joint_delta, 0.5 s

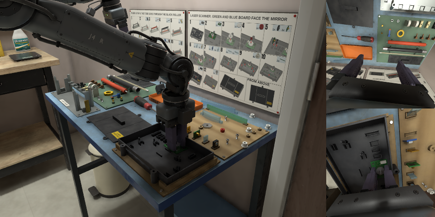R joints -27 -5 3 94 7 -66 79, 229 -247 19, 0 0 -100, 100 -2 0, 23. L joints -22 -1 -4 125 -34 -93 31, 323 170 235, 19 -2 -98, 12 99 0, 94. Torso joints 727. Base. Camera -147 -679 385, 56 72 -41, 78 -62 -3

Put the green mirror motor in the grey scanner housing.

R500500499499500501500515
